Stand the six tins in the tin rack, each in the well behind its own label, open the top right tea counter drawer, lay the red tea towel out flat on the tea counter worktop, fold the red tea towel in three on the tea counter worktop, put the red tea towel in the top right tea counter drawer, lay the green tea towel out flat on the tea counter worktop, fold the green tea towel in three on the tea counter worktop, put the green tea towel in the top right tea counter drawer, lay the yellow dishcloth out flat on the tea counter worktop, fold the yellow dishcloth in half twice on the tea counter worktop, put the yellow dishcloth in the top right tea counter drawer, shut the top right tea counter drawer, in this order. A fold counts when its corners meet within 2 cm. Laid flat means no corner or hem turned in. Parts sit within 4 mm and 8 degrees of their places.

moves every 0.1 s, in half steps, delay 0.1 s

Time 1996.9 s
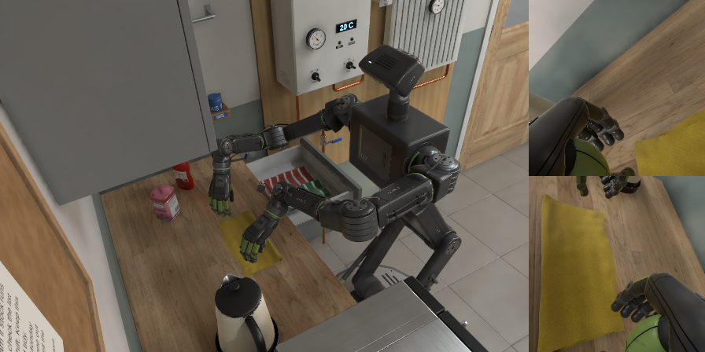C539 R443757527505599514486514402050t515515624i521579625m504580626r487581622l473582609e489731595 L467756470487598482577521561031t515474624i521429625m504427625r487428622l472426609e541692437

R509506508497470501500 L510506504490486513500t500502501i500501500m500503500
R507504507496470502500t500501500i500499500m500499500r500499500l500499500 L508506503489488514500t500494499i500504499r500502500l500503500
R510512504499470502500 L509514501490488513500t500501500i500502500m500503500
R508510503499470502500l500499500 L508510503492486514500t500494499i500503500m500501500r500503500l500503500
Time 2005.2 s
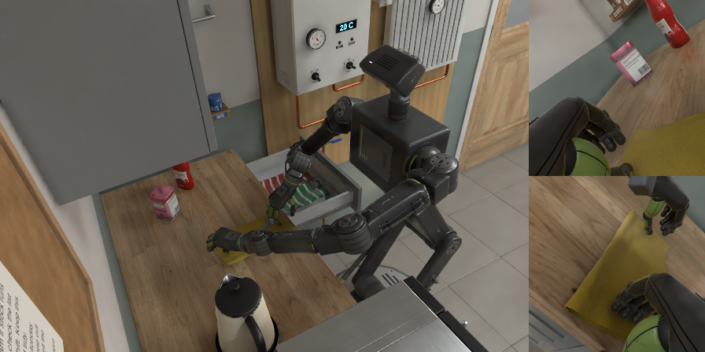C539 R494770520507600504414508449047t515516624i521578625m504578625r487579622l473581609e512758596 L435767490457587526575550456021t515471625i521435625m504435625r488435622l472432609e540712443

R515502483500516500500 L497502517500516500500
Ri499499500 L500502512500510500500
R505502496501502498500
hold
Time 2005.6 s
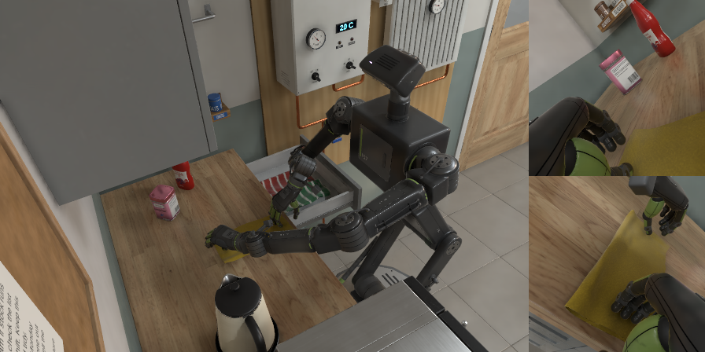C539 R495770518507600503411508456047t515516624i521578625m504578625r487579622l473581609e513760592 L435767493460587529571550450021t515471625i521435625m504435625r488435622l472432609e538713446

hold
hold
L504482500
Ri501499500 L507464497
L508454491498496499500t500501500
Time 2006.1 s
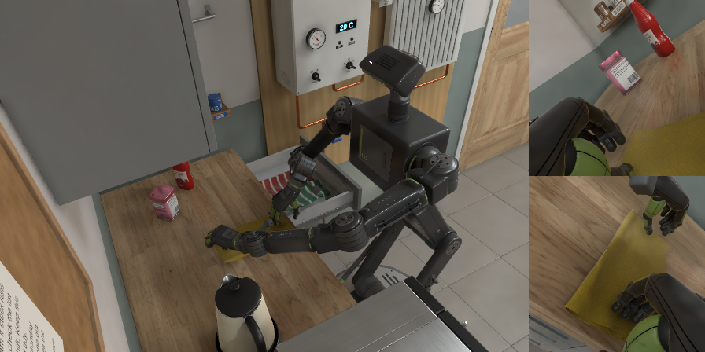C539 R495770518507600503411508456047t515516624i520578625m504578625r487579622l473581609e512760592 L435765493460587529571550450023t515473625i521435625m504435625r488435622l472432609e538710444

L511458486498494496500t500498499
Ri500500501m501501501 L515460479496492495500
L520464472496492495500
Rm500501500 L523468467497492493500
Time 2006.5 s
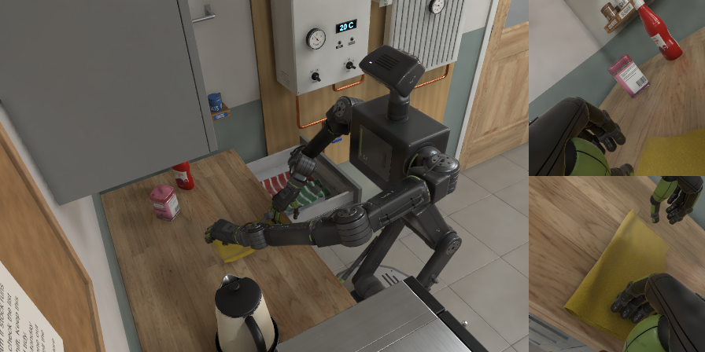C539 R495770518507600503411508456047t515516624i521577626m504577625r487579622l473581609e513760592 L437757489461589525575546453022t515472624i521435625m504435625r488435622l472432609e540698439

R503502499 L525472459497490493500
Rm500501500 L527474453497490493500
L530478448495492492500
L534484441494492494500
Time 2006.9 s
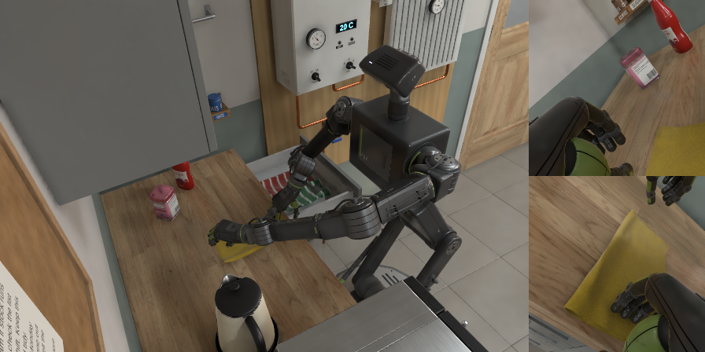C539 R495770518507600503411508456047t515516624i521577626m504578625r487579622l473581609e513760592 L443752480464591520580542457021t515471624i521435625m504435625r488435622l472432609e544687434

Ri500501499 L533490443496492495500
L522494462
L508496486
hold
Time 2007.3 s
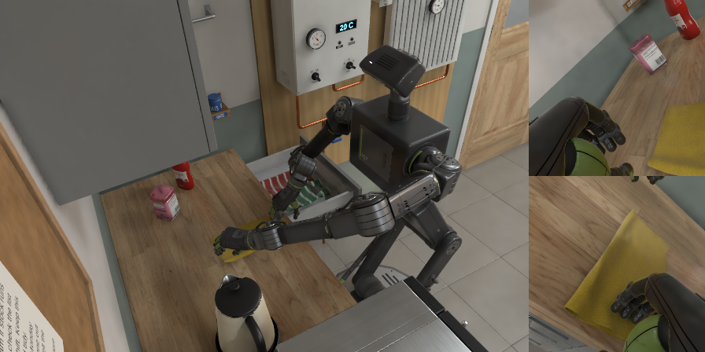C539 R495770517507600503411508456047t515516624i521578625m504578625r487579622l473581609e513760592 L448750470465592517583539460021t515471624i521435625m504435625r488435622l472432609e548683430

hold
Rm499501501
hold
Ri500500501 L502498501
hold
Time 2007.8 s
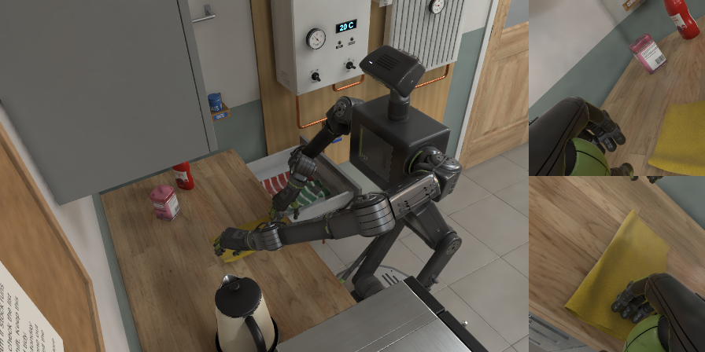C539 R495770517507600503411508456047t515516624i521578625m504578625r487579622l473581609e513760592 L448750470465592517583538460021t515471624i521435625m504435625r488435622l472432609e548682430

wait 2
R498502499 B498500500
R492502497 B496500500
R490502496 L503496502 B494500500
R487502494i501502500m501502501 B492500500
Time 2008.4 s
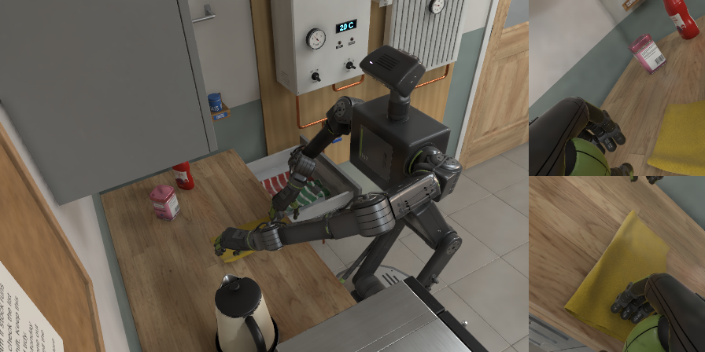C539 R495770517507600503411508456046t515516624i521577626m504577625r487579622l473581609e513759592 L449750470466592517583538460021t515471624i521435625m504435625r488435622l472432609e550682430

R484502492 B489500500
R480502490 B488500500
R479502489m500502500 B487500500
R475502487m500502500 B486500500
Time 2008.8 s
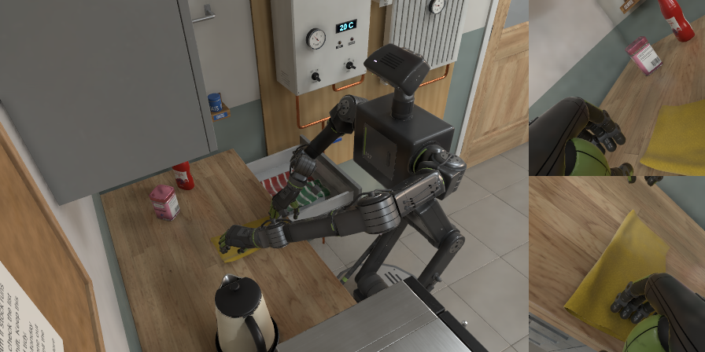C539 R495770517507600503411508456047t515516624i522578626m504578626r487579622l473581609e516759592 L453750473465592517583538460021t515471624i521435625m504435625r488435622l472432609e554682433

R473502486 B485500500
R473500486i500502500 B484500500
R473500486 B484500500
R473500486i499501500 B484500500
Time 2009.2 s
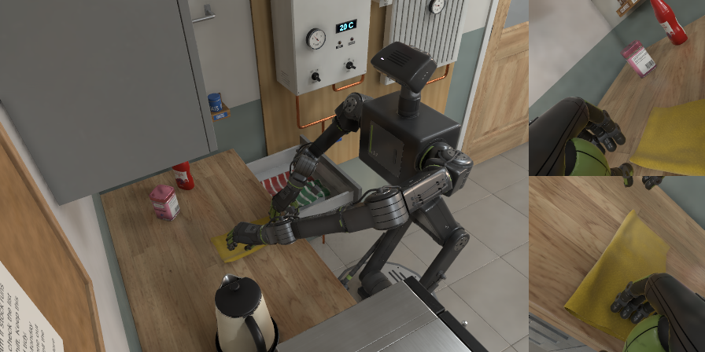C539 R495770517508600504411508456047t515516624i521578625m504578625r487579622l473581609e520757593 L459750475466592517583538460021t515471624i521435625m504435625r488435622l472432609e560682436

R473500486 B484500500
R472500488 B485500501
R474500489 B486500501
R477500488 B487500500
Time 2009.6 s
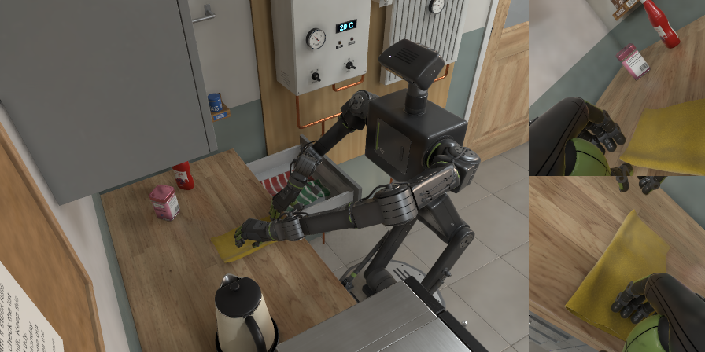C539 R495770517508600504411509456048t515516624i521579625m504579625r487579622l473581609e524756593 L465750478465592517583538460021t515471624i521435625m504435625r488435622l472432609e566682439

R481500488 B489500499
R484500492m499500501 B490500500
R487500494 B492500500
R492500495i501500500 B494500500
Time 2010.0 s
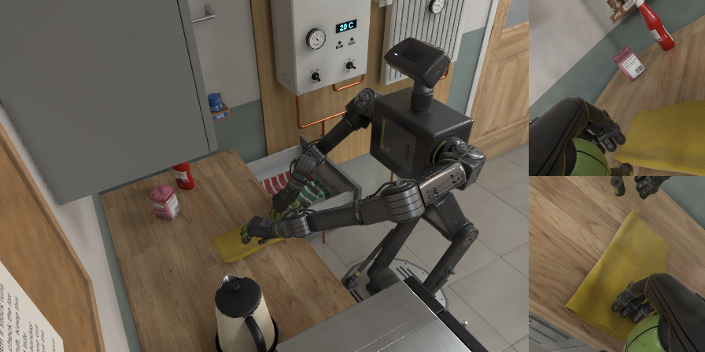C539 R495770517508600504411508456048t515516624i521578625m504579625r487579622l473581609e527755593 L469750480465592517583538460021t515471624i521435625m504435625r488435622l472432609e570682441

R495502497 B497500500
Ri500499500
Rm501500500
hold
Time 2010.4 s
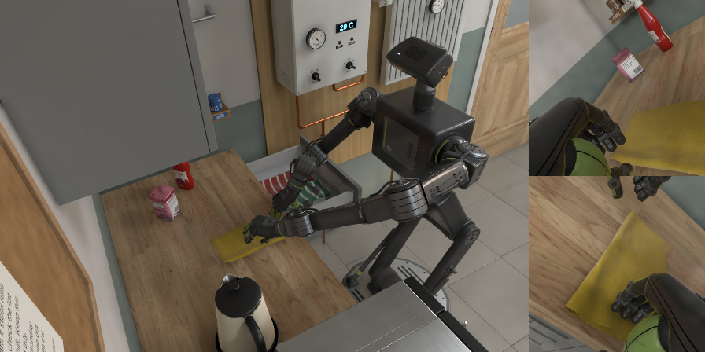C539 R495770517507600503411508456047t515516624i521578625m503578626r487579622l473581609e527755593 L470750481465592517583538460021t515471624i521435625m504435625r488435622l472432609e571682441

hold
R503500502
Ri500501500
hold
Rm500501500
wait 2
R515500507497500505500m500501500 L507498488498498499500
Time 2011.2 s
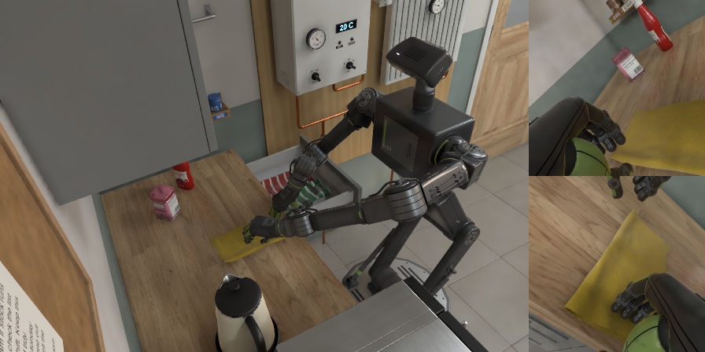C539 R495771517508600504411508456047t515516624i521578625m504578625r487579622l473581609e527755593 L470750481465592517583538460021t515471624i521435625m504435625r488435622l472432609e571682441

R525502513495500511500 L510496476499496497500
R522502514494500513500 L514496471499496497500
R516504508494500513500t500499500m500501500 L514496471498496496500
R513504506494500513500 L512496470498496496500
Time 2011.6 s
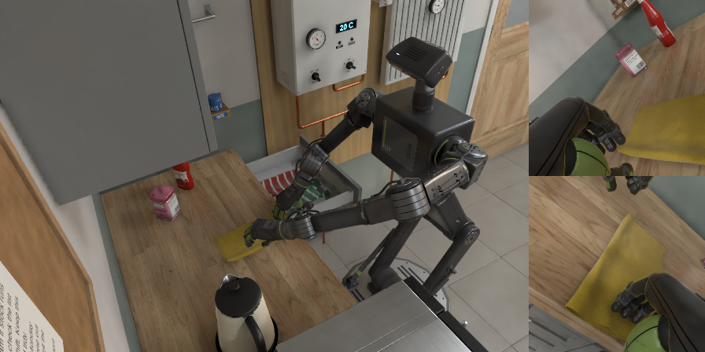C539 R498771519501600500410501456048t515516624i521578625m504579625r487579622l473581609e530757597 L471750476467593515584537461021t515471624i521435625m504435625r488435622l472432609e572681439

R510502506494500513500 L512496470499496494500
R508504505494500513500m500499501 L512498470499496494500
R510504504493500512500l500501500 L511496471498496496500
R510504504493500512500 L512498472498496496500
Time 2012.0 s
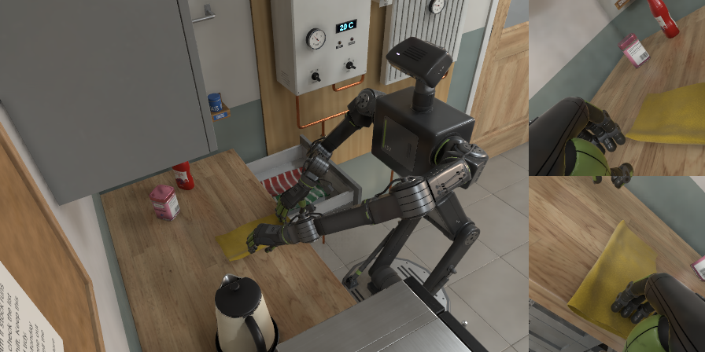C539 R500772520490599495411489456049t515515624i521578625m504580625r487579622l473581609e534759603 L474750469470594513587533464021t515471624i521435625m504435625r488435622l472432609e575678438

R508504505494500513500m500499500 L512496472498496496500
R507504504494500513500 L512496470498496496500
R507504504494500513500i500501500r500501500 L512496470498496496500
R510504504493500512500 L512498470498496496500
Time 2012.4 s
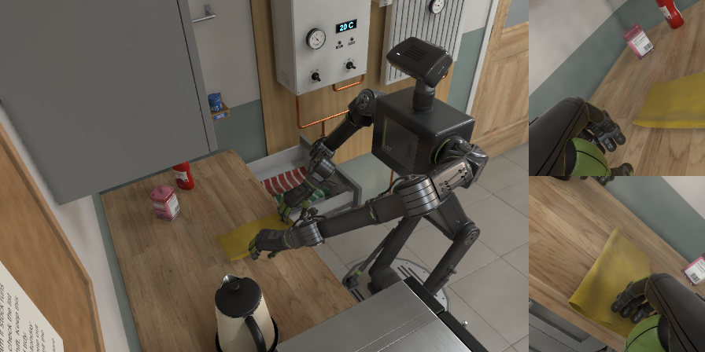C539 R501773520480598490413478457049t515515624i521578625m504580626r487579622l473581609e537760607 L476750462472595511589530466021t515471624i521435625m504435625r488435622l472432609e576675437

R510504504493500512500m500498499 L511496471498496496500
R508504505495500511500 L512496472499496494500
R508504505495500511500 L511498474500496496500
R507504504493500512500 L508498484
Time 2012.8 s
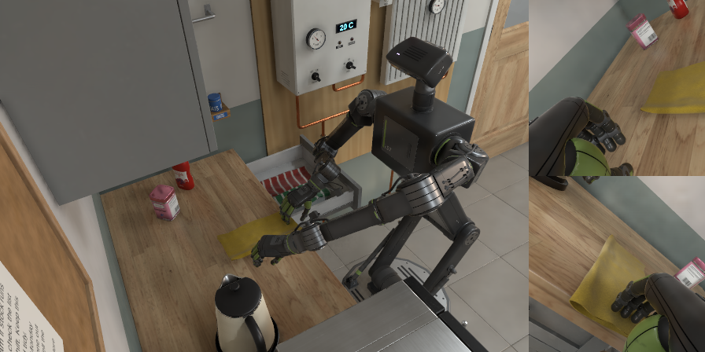C539 R502774521472595486415469458049t515515624i521579625m504579625r487579622l473581609e541762611 L478750456475596509591526468021t515471624i521435625m504435625r488435622l472432609e578674436

R508504503493500512500t500499500 L504498493498498499500
R510504504494500513500
R508504505494500513500
R507504504494502513500m500499501e511500516 L502498504
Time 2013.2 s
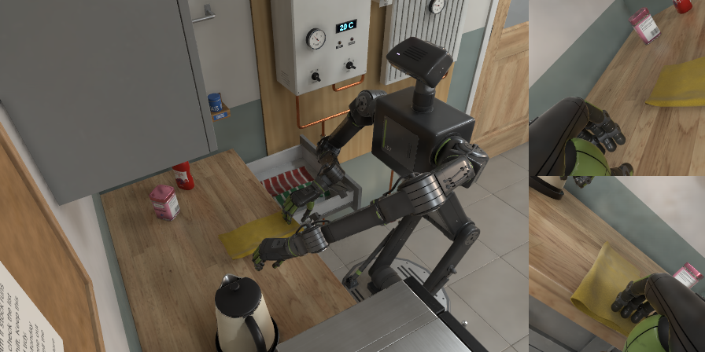C539 R503775521463591482419459459050t515515624i521579625m504579625r487579622l473581609e545763615 L479750454476597508592526469021t515471624i521435625m504435625r488435622l472432609e578673436

R507504504494502513500e512500515
R507504504494500513500e515502514
R508504503493500512500
hold
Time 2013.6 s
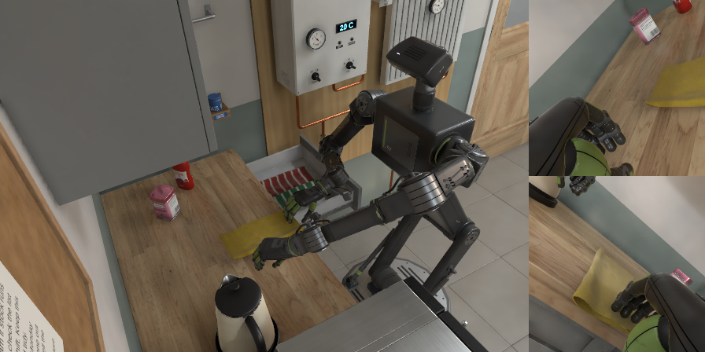C539 R504775522454586478423449462050t515514624i521579625m504580626r487579622l473581609e548763618 L479750454476597508592526469021t515471624i521435625m504435625r488435622l472432609e578673436

Rm500499499
Rm500498499
hold
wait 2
Re485492502
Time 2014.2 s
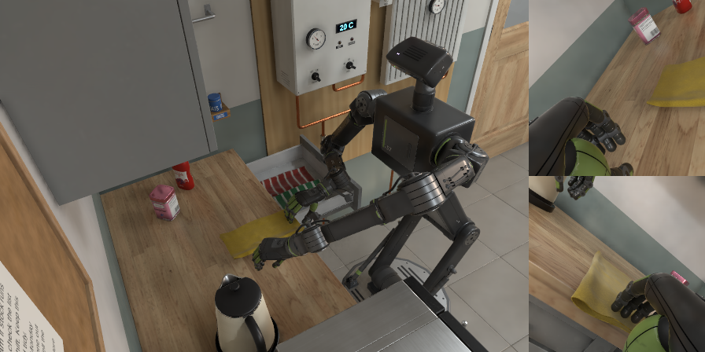C539 R504776522453585477424447463050t515514624i521579625m504579625r487579622l473581609e548763618 L479750454476597508592526469021t515471624i521435625m504435625r488435622l472432609e578673436

Re464480506
Re450470504
R502498501500498500500e447466502
Re448464500
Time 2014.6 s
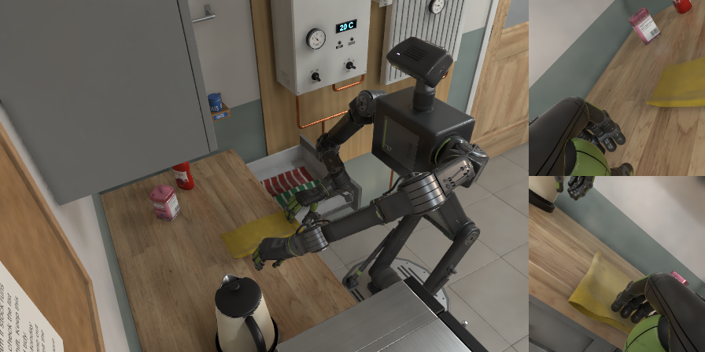C539 R504776522453585477424447463050t515514624i521579625m504579625r487579622l473581609e539758619 L479750454476597508592526469021t515471624i521435625m504435625r488435622l472432609e578673437

R502498501500500500500e460470496
Re480484497
hold
Rm500501500
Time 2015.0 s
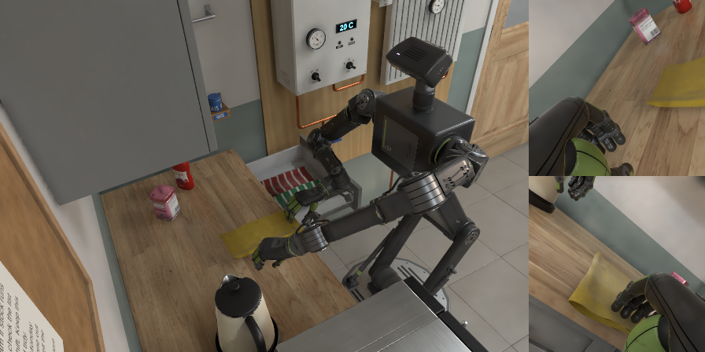C539 R504776522453585476424447463050t515514624i521579625m504578625r487579622l473581609e534754619 L479750455476597508592526469021t515471624i521435625m504435625r488435622l472432609e578673436

hold
hold
R500500500496500507500t500503500i500499500m500499500r500494500l500494500
R501502498494500513500t501509499i500495500m500498500
R500502500492500516500t500505500i500497500m500499500
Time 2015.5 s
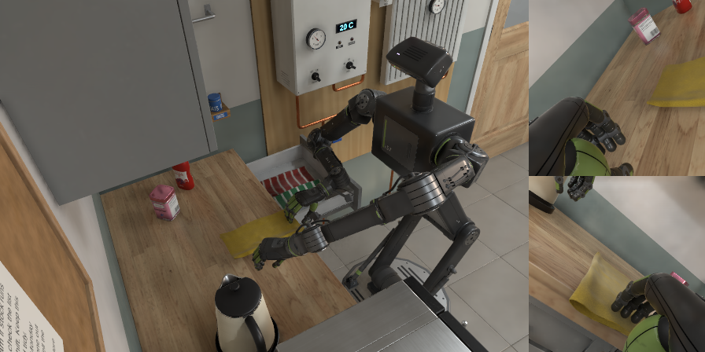C539 R504776522450583475426444463048t515516624i521579625m504579625r487576622l473578609e535754619 L479750454476597508592526469021t515471624i521435625m504435625r488435622l472432609e578673436

R500502500492500516500t501512498i500493499m500496499r500497500l500498500
R500502500492500516500t500502500i500498500m500499500l500498500
R501502498493500515500t500509498i500494499m500497499r500497500l500497500
R501500498494500513500t499497501i500497500m500496501r500499500l500499500
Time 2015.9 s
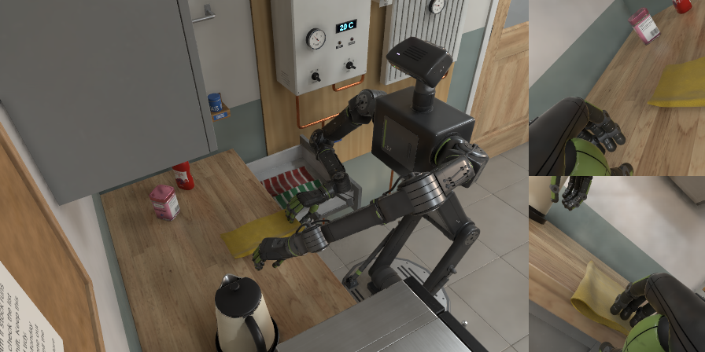C539 R503776521441575471433434467035t516525623i521574625m504576625r487572622l473574609e538756620 L479750455476597508592526469021t515471624i521435625m504435625r488435622l472432609e578673436

R498498499495500511500t499500501i500496500r500497500l500497500
R497498498494500510500m500496501
R497496498494500510500t500503500i500496500m500495500r500496500l500496500
R498496499i500496500m500494500
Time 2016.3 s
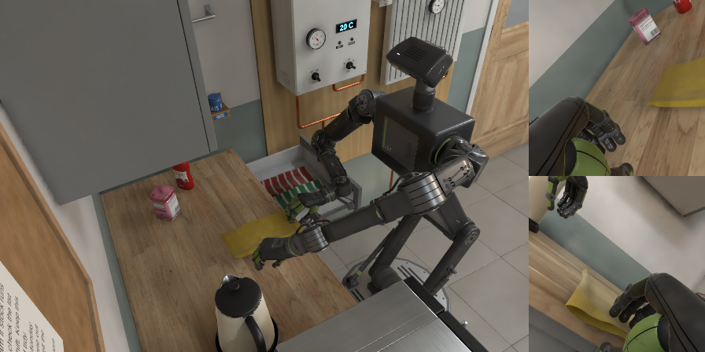C539 R503776521435568467439427470030t515526624i521570625m504571626r487569622l473571609e539757620 L479750454476597508592526469021t515471624i521435625m504435625r488435622l472432609e578673436

R498494499t501505499i500498500m500498499r500496500l500496500
R498494499t501514497i500494499m500497499r500496500l500496500
R498494499t500502501i500496501m500495500
R498492499502500497500t499499501
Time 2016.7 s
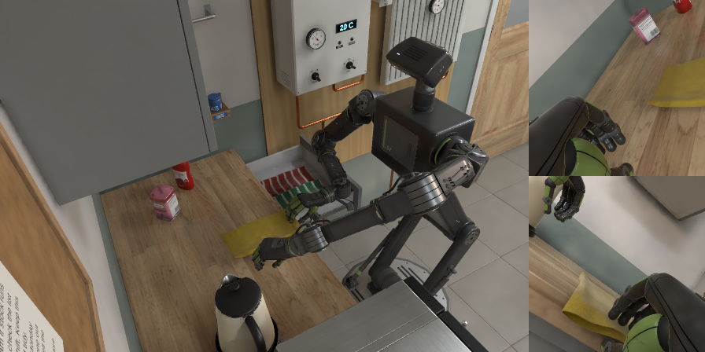C539 R502775520434567467440426470016t516535623i521565625m504566625r487564622l473566609e539757620 L479750455476597508592526469021t515471624i521435625m504435625r488435622l472432609e578673437

R498492499505500492500t499498501i500496500m500496500r500497500l500497500
R498492499507500488500t500507498i500495498m500498499r500494500l499494500e483492494
R498492499506500487500t502518494i500490496m500496498e483490494
R500492500507500485500t503526489i499486495m500494497
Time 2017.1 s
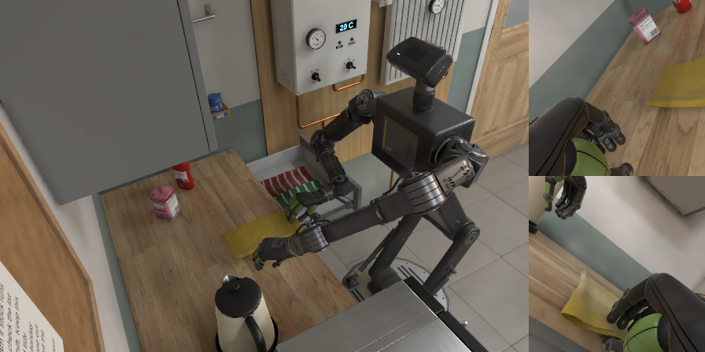C539 R501774520438573470435431468009t515537623i521560625m504562625r487559622l472562609e536755619 L479750454476597508592526469021t515471624i521435625m504435625r488435622l472432609e578673437

R500492500507500485500t502519491
R500492500508500486500t502515493m500496499r500499500l500499500
R500492500508500486500i500488496l500498500
R500492500505500489500t503514494m500496500r500498500
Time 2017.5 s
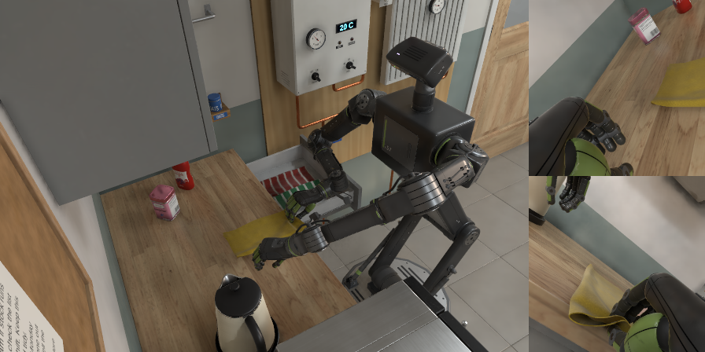C539 R501773520446580474428440464000t515546620i520558624m504558623r488557622l472559609e534754618 L479750455476597508592526469021t515471624i521435625m504435625r488435622l472432609e578673436

R500490500503500492500t503515493i500487495m500496499l500498500
R500492500504500493500r500498500
R500492500503500495500t502515493i499486495m501496498r500498500l500498500
R501494498502500497500
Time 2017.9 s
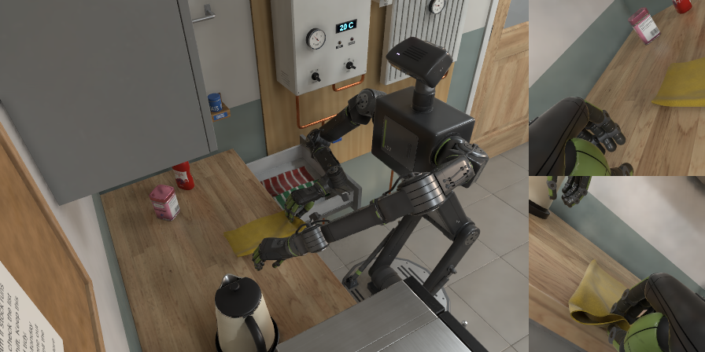C539 R501772520452584476425446463000t516547620i521558624m504556623r487555622l472557609e532753617 L479750455476597508592526469021t515471624i521435625m504435625r488435622l472432609e578673436

hold
R502498501t502516493
Ri499485495l500499500
Rt502516492r500499500
Rm500495498
Rt502517492l500499500
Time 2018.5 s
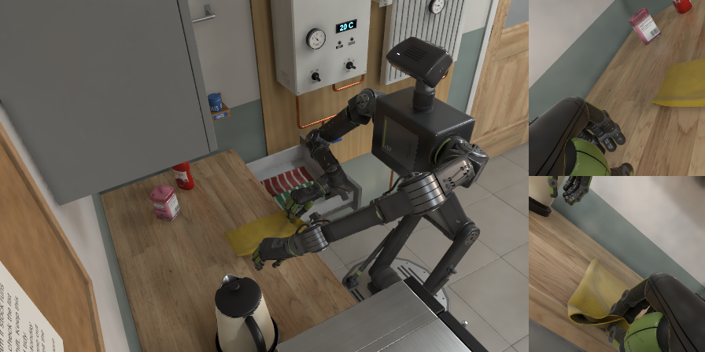C539 R501772520452585477424447462000t516547621i522558625m504556624r488553622l472554609e532753616 L479750454476597508592526469021t515471624i521435625m504435625r488435622l472432609e578673436

Ri498485494r500499500
Rm500495498
Ri498484494l500499500
R502496501t502518491
R497486498501500498500r500499500
R492474495501500494500m500495498
R490468494503500492500i499483493
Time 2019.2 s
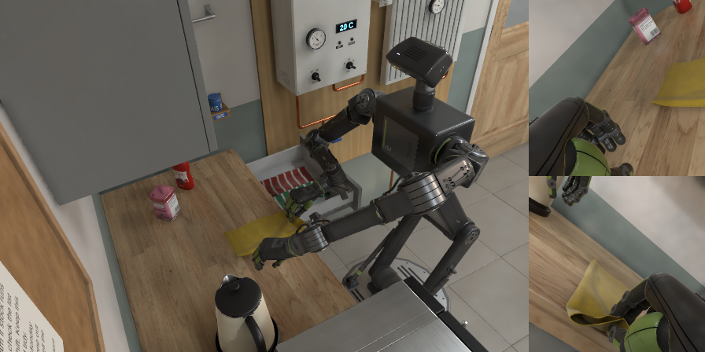C539 R500769519454586477423449462000t516547621i521558626m504555624r488552622l472554609e531752615 L479750455476597508592526469021t515471624i521435625m504435625r488435622l472432609e578673436

R489470495504500493500
R489472495504500493500m501495498
R487472494503500492500e475482484
R485472493503500492500
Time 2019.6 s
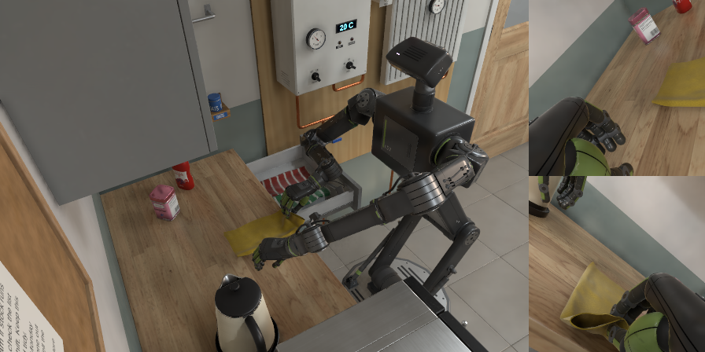C539 R497763518459589479420454461000t516547621i521558626m504555624r488551622l472554609e526750612 L479750454476597508592526469021t515471624i521435625m504435625r488435622l472432609e578673436

R485472493504500493500
R486472492504500493500
R484472492504500493500
R482474491504500490500
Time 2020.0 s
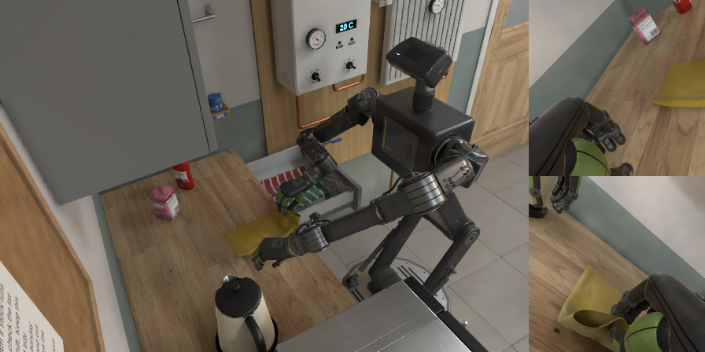C539 R493758516464592482418460459000t516547621i521558626m504555624r488551622l472554609e522746608 L479750454476597508592526469021t515471624i521435625m504435625r488435622l472432609e578673437

R482476491504500490500
R482476491504500493500
R483476489505500492500
R480478490504500490500
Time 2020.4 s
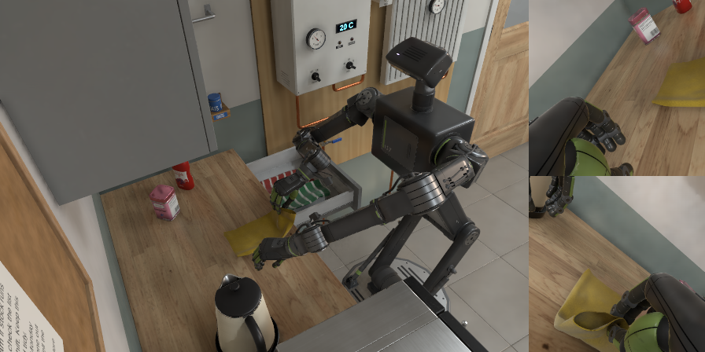C539 R489754514471595486415467458000t516547621i521558626m504555624r488551622l472554609e518743603 L479750455476597508592526469021t515471624i521435625m504435625r488435622l472432609e578673436

R480478490504500490500
R480480490505500492500
R480480490506500490500
R480482490505500489500
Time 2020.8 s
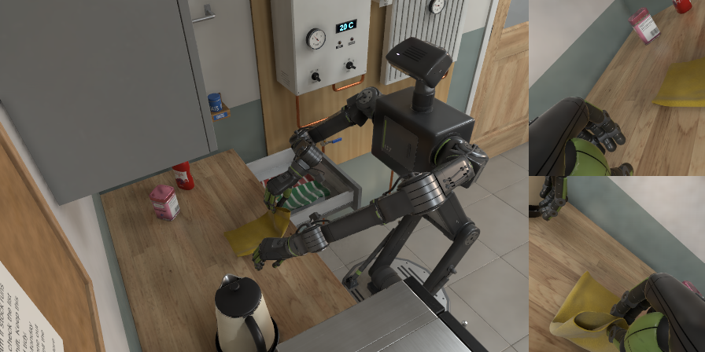C539 R485750512478597489413475457000t516547621i521558626m504555624r488551622l472554609e515740598 L479750454476597508592526469021t515471624i521435625m504435625r488435622l472432609e578673436

R481482488504500490500
R482486491505500492500
R480486490505500492500
R480486490504500490500
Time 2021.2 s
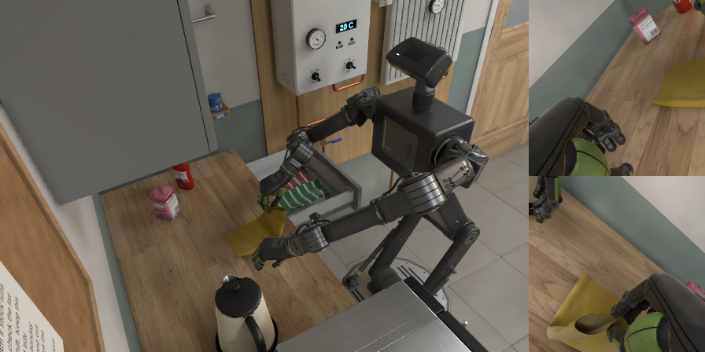C539 R480747510485599493412483456000t516547621i521558626m504555624r488551622l472554609e512736593 L479750454476597508592526469021t515471624i521435625m504435625r488435622l472432609e578673436

R480488490504500490500e488478481
R480490490505500492500
R482492491505500492500
R492494495501500494500m500494498
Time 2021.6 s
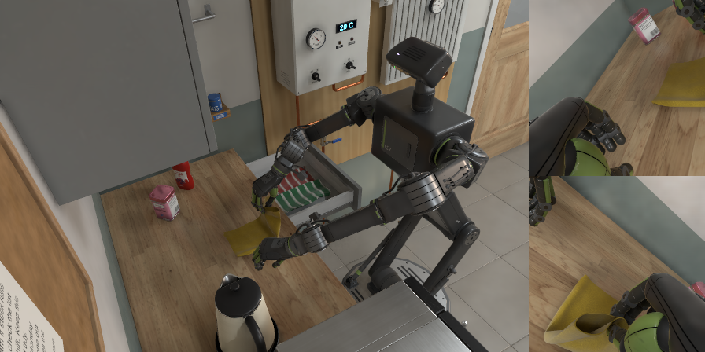C539 R476746508492600497411492456000t516547621i521558626m504555624r488551622l472554609e510732589 L479750454476597508592526469021t515471624i521435625m504435625r488435622l472432609e578673436

R498496499
R502496501500500500500
Rl500499500
Rt502518491r500499500
